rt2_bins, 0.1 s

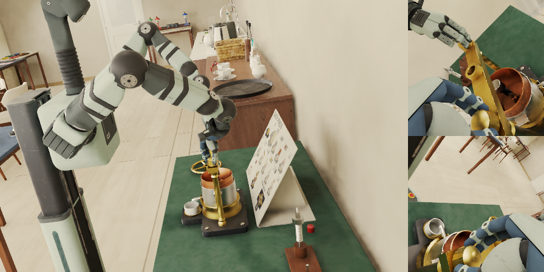R 451 -101 261, -1 0 -100, -52 85 0, 20, tips 13 22 104, 20 54 105, 4 56 105, -9 35 48. L 453 99 260, 0 0 -100, -26 97 0, 20, tips 13 -22 104, 20 -53 106, 5 -56 105, -8 -35 49. Base. Camera 517 -1233 759, -6 94 -34, 99 1 -15

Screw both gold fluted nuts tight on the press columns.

0 128 128 128 129 128 88 237 128 128 128 128 128 128 128 128 128 128 128 128 128 128 128 128 128 87 240 128 128 128 128 128 128 128 128 128 128 128 128 128 128 128
